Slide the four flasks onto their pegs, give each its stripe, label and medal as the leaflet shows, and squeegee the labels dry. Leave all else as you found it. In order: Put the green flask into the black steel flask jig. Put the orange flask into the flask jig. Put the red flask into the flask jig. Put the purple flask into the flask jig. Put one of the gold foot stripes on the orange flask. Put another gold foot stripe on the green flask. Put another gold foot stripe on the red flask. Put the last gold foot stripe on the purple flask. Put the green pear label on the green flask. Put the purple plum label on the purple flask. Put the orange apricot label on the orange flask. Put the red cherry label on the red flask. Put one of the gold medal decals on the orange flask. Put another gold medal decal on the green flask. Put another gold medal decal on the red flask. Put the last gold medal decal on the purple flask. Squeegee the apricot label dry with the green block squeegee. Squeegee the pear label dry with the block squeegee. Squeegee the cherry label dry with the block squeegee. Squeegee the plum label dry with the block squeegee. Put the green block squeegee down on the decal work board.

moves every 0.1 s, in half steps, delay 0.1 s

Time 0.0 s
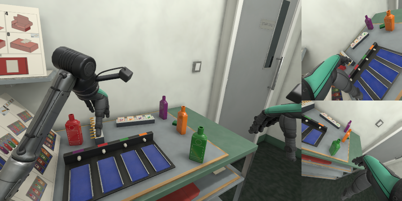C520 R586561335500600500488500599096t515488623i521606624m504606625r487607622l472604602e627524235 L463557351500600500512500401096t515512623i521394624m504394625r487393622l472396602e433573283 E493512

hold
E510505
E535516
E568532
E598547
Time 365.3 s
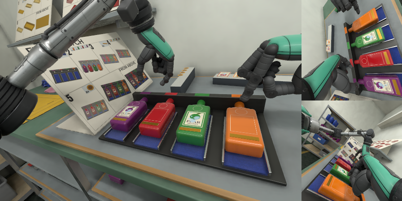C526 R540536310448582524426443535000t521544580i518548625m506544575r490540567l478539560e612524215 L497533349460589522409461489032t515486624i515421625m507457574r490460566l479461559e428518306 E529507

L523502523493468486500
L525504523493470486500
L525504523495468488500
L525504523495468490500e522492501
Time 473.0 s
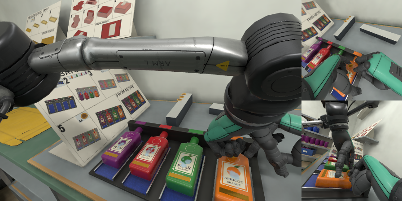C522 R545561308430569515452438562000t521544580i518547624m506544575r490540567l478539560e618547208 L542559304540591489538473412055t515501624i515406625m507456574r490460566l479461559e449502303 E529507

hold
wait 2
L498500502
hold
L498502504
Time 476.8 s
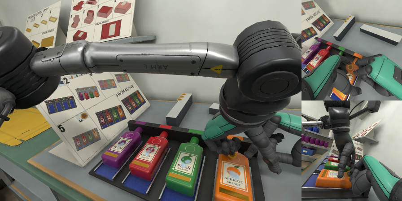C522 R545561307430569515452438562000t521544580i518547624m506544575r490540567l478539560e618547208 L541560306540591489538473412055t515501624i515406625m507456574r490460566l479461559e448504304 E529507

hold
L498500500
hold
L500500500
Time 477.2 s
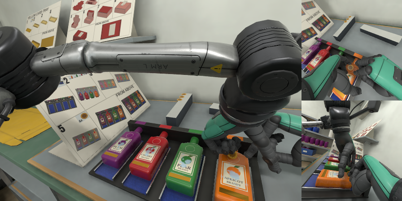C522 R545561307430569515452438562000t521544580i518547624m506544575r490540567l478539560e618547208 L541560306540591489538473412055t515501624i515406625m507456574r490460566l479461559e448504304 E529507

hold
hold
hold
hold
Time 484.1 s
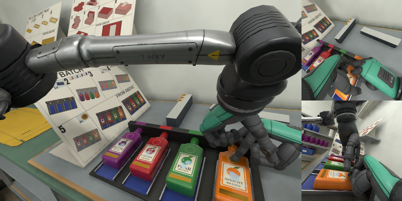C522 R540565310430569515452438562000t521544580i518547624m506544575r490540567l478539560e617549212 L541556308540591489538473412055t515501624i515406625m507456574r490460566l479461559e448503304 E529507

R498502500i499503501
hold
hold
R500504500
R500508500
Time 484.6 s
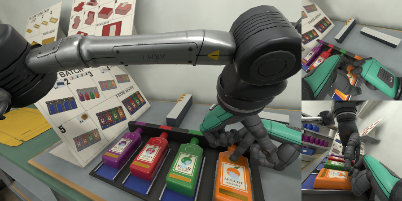C522 R540565310430569515452438562000t521544580i517549625m506544575r490540567l478539560e617549212 L541556308540591489538473412055t515501624i515406625m507456574r490460566l479461559e448503304 E529507

R500510500
R498512502
R498514502i500499500
R498516502i500498499
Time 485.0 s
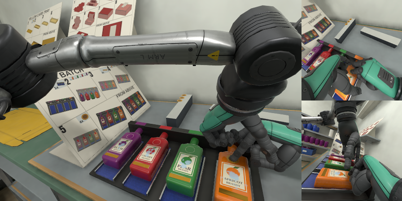C522 R540566310430569516452437562000t521544580i517550625m506544575r490540567l478539560e617549212 L541556308540591489538473412055t515501624i515406625m507456574r490460566l479461559e448503304 E529507

R498518502i500497499
Ri500498499
R496520504
Ri500497499
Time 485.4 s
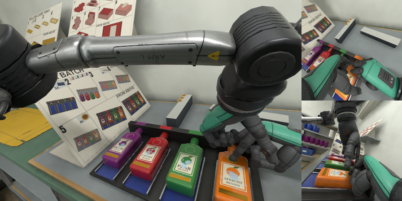C522 R540566310429569516453437562000t521544580i516552626m506544575r490540567l478539560e617550212 L541556308540591489538473412055t515501624i515406625m507456574r490460566l479461559e448503304 E529507

Ri500495499
R496518504i501494498
Ri501495499
Ri501493498
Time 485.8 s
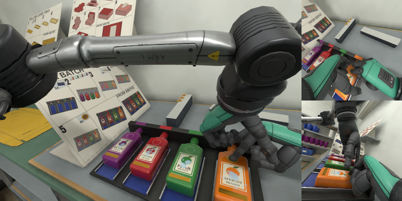C522 R540566310429569516453437561000t521544580i517552626m506544575r490540567l478539560e617550212 L541556308540591489538473412055t515501624i515406625m507456574r490460566l479461559e448503304 E529507

hold
Ri501492497
Ri501491497
Ri501490497
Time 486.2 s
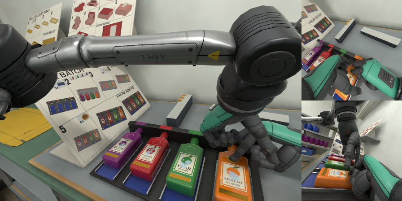C522 R540566310429569516453437562000t521544580i517551626m506544575r490540567l478539560e617550212 L541556308540591489538473412055t515501624i515406625m507456574r490460566l479461559e448503304 E529507

R498518502
R500508502i502490496 L500494502
R504500502i502489496 L500488504
R516494499i502490496 L500482504
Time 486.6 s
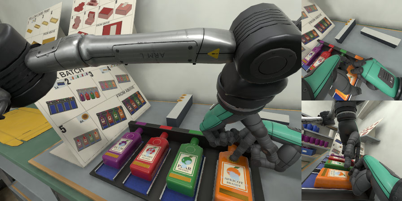C522 R540566310429569516452437562000t521544580i517550625m506544575r490540567l478539560e617550212 L541555308540591489538473412055t515501624i515406625m507456574r490460566l479461559e448503304 E529507

R532490495i501491497 L498480502
R544486488 L498480502498498500500
R549482482i500497499 L498482506
R549478480i499503501 L498484508498496498500
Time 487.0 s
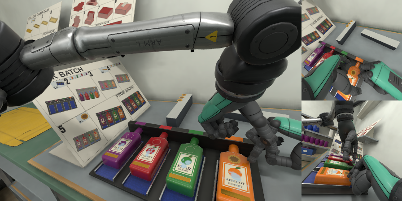C522 R547563308430569515452438562000t521544580i518541622m506544575r490540567l478539560e617548209 L540551308540591488539472412055t515501624i515406625m507456574r490460566l479461559e447502303 E529507

R545474478i499504501 L498486510496494496500
R543474474i499505502 L498486512496492496500
R543474472 L497486514496492496500
R541472468i500502501 L497484514496492496500
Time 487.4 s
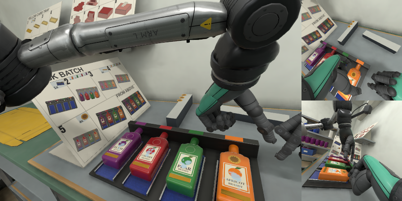C522 R557558302430570516452438562000t521544580i518546624m506544575r490540567l478539560e619547201 L540548311543589488542469415055t515501624i515406625m507456574r490460566l479461559e446502303 E529507

R535470463i500501500 L497486514496492496500
R528470457 L499486514496494496500
R524470455 L500486512496494496500
R524472455 L500486512496492496500
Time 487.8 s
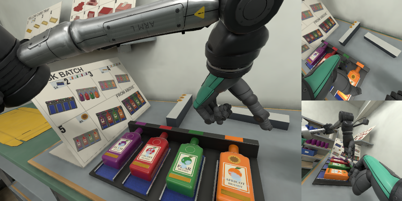C522 R564552294430569516452438562000t521544580i518547624m506544575r490540567l478539560e620545192 L540545314546588488545465418055t515501624i515406625m507456574r490460566l479461559e445502303 E529507

R524472453 L498486512496492498500
R524472455 L498488510498494498500
R522474461 L498490508498496498500
R519478465
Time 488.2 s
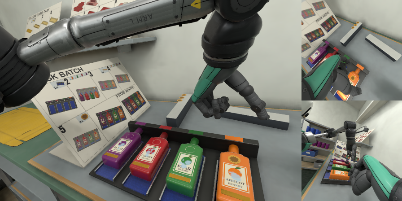C522 R569545284430569516452438562000t521544580i517547624m506544575r490540567l478539560e619543182 L540542316549586488549462421055t515501624i515406625m507456574r490460566l479461559e445502303 E529507

R517480469
R515482475 L500500500
R511486478
R507492486
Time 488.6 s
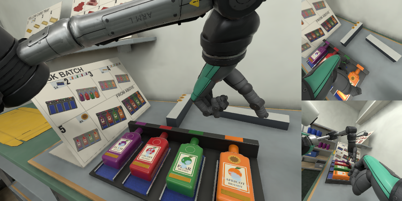C522 R573541277430569516452438562000t521544580i517547624m506544575r490540567l478539560e618542176 L540541317549586488549461422055t515501624i515406625m507456574r490460566l479461559e445502303 E529507

hold
hold
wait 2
R500502500 L500502500
R504514502e502522506 L502514500e507542522
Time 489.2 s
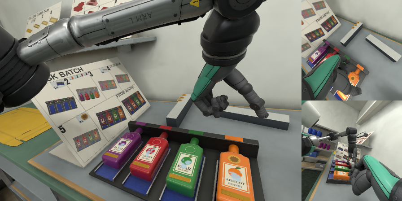C522 R573541276430569515452438562000t521544580i517547624m506544575r490540567l478539560e618542175 L540541317549586488549461422055t515501624i515406625m507456574r490460566l479461559e445502303 E529507

R504532504498500502500e506552510 L502532502498498500500e516592547
R504544506e506568510 L502544506e522616553
R502532502500500500500e506562506 L502532504500500500500e522604545
R496510496e502542504 L498510496e521574531
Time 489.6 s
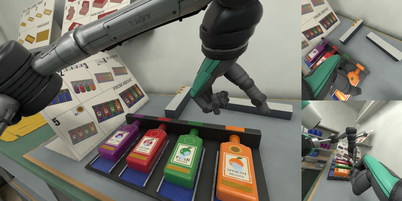C524 R572539274429569514452438563000t521544580i517547624m506544575r490540567l478539560e617543173 L538540314549586487550460423055t515501624i515406625m507456574r490460566l479461559e446510307 E529507

R494494492e500520502 L496494490502500498500e513538517
Le504510504
R498500498502500500500
hold
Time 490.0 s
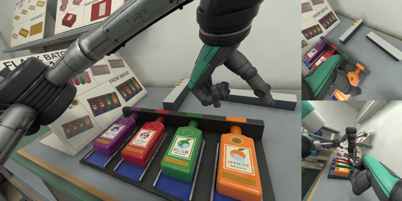C525 R570537271430569515452438562000t521544580i517547624m506544575r490540567l478539560e617545173 L537537312550586489550461422055t515501624i515406625m507456574r490460566l479461559e448517309 E529507

R502502502
Le496490496
Le487470487
Le481452479
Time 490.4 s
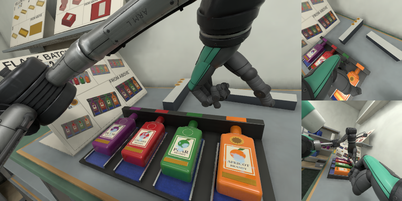C525 R570537271429569515452438562000t521544580i517547624m506544575r490540567l478539560e617545172 L537537311550586488550461423055t515501624i515406625m507456574r490460566l479461559e447516308 E529507

Le481446473
Le483448471
Le487454471
Le489458473
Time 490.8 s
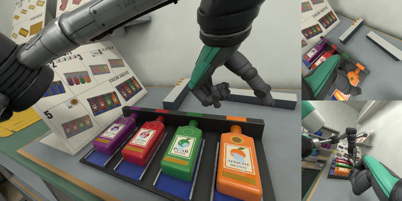C525 R570537271429569515452438562000t521544580i517547624m506544575r490540567l478539560e617545172 L537537311550586488550461423055t515501624i515406625m507456574r490460566l479461559e443505304 E529507

hold
hold
hold
hold
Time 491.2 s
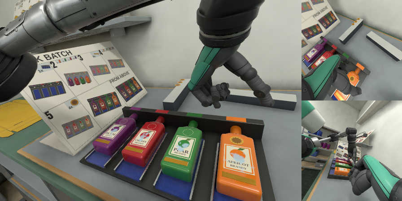C525 R571537271429569515452438562000t521544580i517547624m506544575r490540567l478539560e617545172 L537537312550586488550461423055t515501624i515406625m507456574r490460566l479461559e442500301 E529507

hold
L491498512498496498500t500495500i500506500
L485500525496492496500t500489500i500511500
L480504537494488494500t500488500i500512500
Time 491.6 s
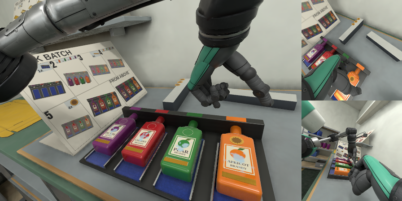C525 R570537271429569515452438562000t521544580i517547624m506544575r490540567l478539560e617545172 L536537313550586488550460423054t515500624i515407625m507456574r490460566l479461559e441500301 E529507

L476506543492484492500t500489500i500512500
L474506547492482490500t500489500i500512500
L472504549490482490500t500490500i500512500
L470506553490480490500t500491500i500512500e474514501
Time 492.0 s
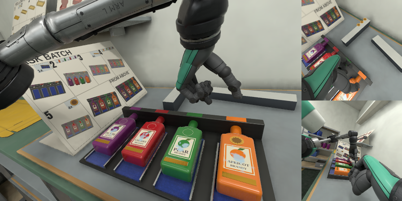C525 R571537271429569515452438562000t521544580i517547624m506544575r490540567l478539560e617545172 L532538322556582490556453432032t515486625i515423625m507456574r490460566l479461559e436504302 E529507

L467506555490480490500t500491500i500510500
L469506555490480490500t500490500i500505500
L469504557490480490500t500498499i500503499
L469504557490478490500t501490497i502513496m500500498r500499499l500500499
